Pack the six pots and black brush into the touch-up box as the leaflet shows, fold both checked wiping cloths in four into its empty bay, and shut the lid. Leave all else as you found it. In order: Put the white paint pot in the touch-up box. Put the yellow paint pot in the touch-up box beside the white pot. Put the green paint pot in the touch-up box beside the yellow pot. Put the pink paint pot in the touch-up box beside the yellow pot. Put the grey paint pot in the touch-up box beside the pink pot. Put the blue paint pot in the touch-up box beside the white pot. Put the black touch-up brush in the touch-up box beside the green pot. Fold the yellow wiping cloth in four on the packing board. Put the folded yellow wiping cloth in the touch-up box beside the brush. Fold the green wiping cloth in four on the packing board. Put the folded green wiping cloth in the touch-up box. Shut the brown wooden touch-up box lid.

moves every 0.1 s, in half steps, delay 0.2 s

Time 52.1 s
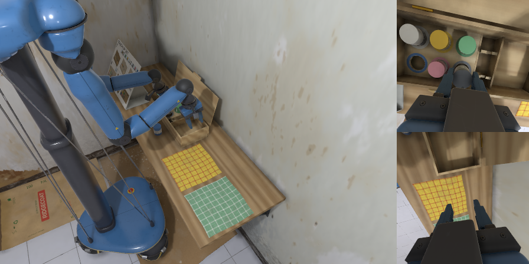C545 R493729480518598511584479550050e420693431 L452757555522597513550500413044e367693525

R500516478
L502504502
R504504502
hold
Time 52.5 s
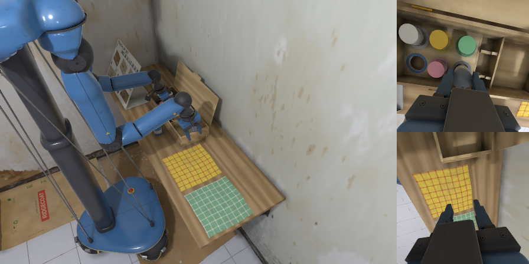C545 R492734472518598511584479550050e416693429 L452757555522597513550500413044e366693525

hold
L504514500
L504524500
L504528502
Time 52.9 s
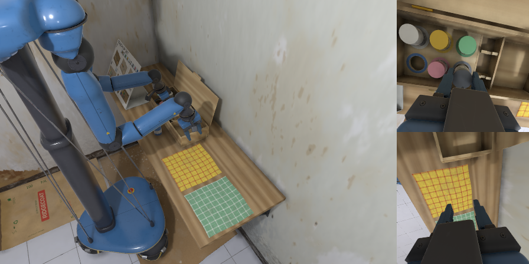C545 R492734472518598510584479550050e416693429 L452758555522597513550500413044e367693525

L502528502
L502532500
L502532500
L502520500
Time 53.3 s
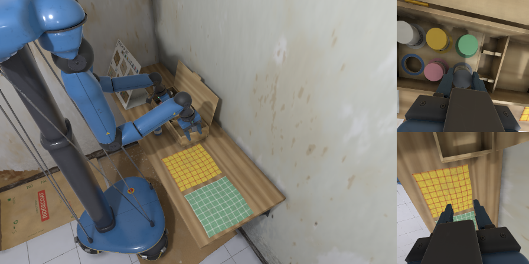C545 R492734472518598510584479550050e416693429 L452763555522597513550500413044e368693525

hold
hold
L502504500500500500510
L504504502500500500508
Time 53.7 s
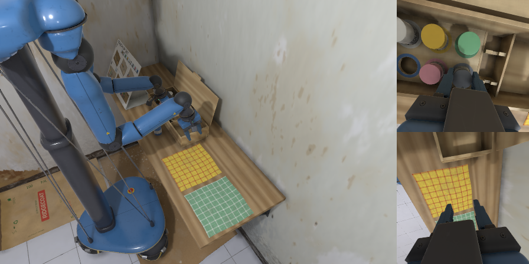C545 R492734472518598510584479550050e416693429 L452766555522597513550500413044e368693525

hold
L502504500
L502502500
L502486500
